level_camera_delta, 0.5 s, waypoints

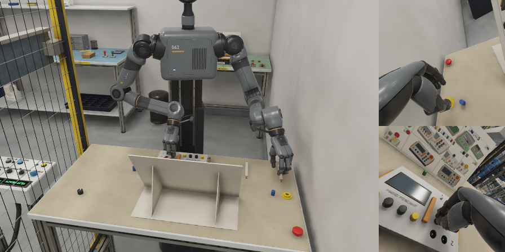R -83 803 1277, 0 100 0, -27 0 -96, 0, tips 16 42 123, 24 50 125, 6 47 122, -13 41 60. L 363 723 1030, 0 100 0, -34 0 94, 35, tips 17 -21 123, 26 -72 125, 6 -72 125, -13 -40 66. Camera 863, 0 45 89, 100 0 0

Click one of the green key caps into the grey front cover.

R500495501501500500500t501501500i500502500m500505501r500499505 L500501499500500500499t500500500i500500500m500501500r500500500
